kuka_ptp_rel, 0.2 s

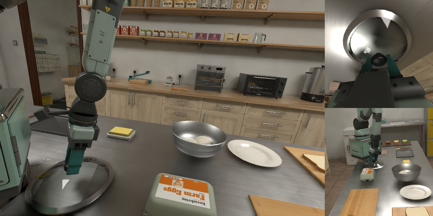R joints 6 48 -3 146 -2 1 -7, 196 -70 60, -26 0 -97, 0 -100 0, 44. Camera 177 -503 353, 56 78 -29, 83 -56 8

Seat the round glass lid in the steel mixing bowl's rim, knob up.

PTP_REL {A1 0.18, A2 0.03, A3 0.11, A4 -0.14, A5 -0.06, A6 0.27, A7 -0.07}
GRIP(33.6)
